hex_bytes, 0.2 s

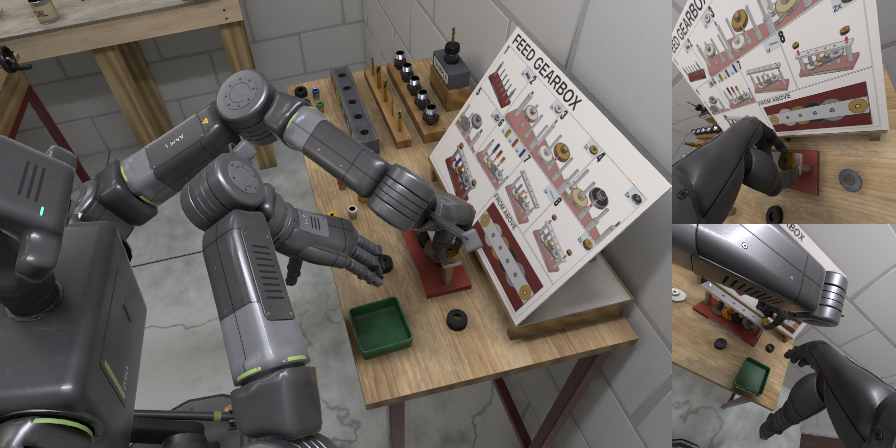R -64 572 422, 0 100 0, 99 1 14, 96, tips 15 -12 123, 21 106 124, 4 106 125, -13 107 122, -28 104 102. L 124 672 525, 0 100 -1, -72 0 -69, 13, tips 16 -27 124, 16 -65 125, 7 -44 64, -10 -41 57, -22 -41 51. Base. Camera 782, -8 74 66, 99 10 0

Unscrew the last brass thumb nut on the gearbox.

7FF7FE7FE8008008000008008008008008008008008008008008008008008008007F68007F78007E14F2FFF8008008008008008008008008008027F37EF7FC7F47F8800800800
